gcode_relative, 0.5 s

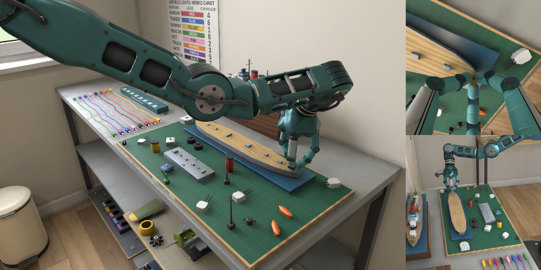R 600 -121 68, 0 0 -100, -9 -100 0, 7, tips 0 -11 152, 10 6 152, -11 6 152. Base. Camera 57 -527 491, 49 74 -46, 82 -57 -5

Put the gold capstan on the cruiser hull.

G91 G1 X0.2 Y-0.1 Z-2.9 A0.0 B-0.1 C-20.4 S0.0
